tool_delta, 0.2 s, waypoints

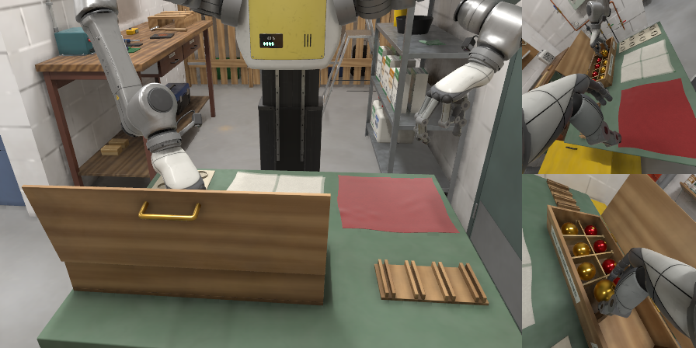R -148 453 670, -1 100 4, 51 4 -86, 29, tips 13 18 134, 16 78 135, 7 49 67, -11 47 60. L 369 338 805, 0 100 0, 93 1 36, 68, tips 12 -9 134, 26 -93 136, 7 -93 135, -11 -44 71. Base. Camera 539, -1 47 88, 100 3 0

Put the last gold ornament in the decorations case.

R499500513500500500485t500511498i501488498m500499501r500499500 L500500500500500500501t500500500i500500500m500500500r500500500 B500500500
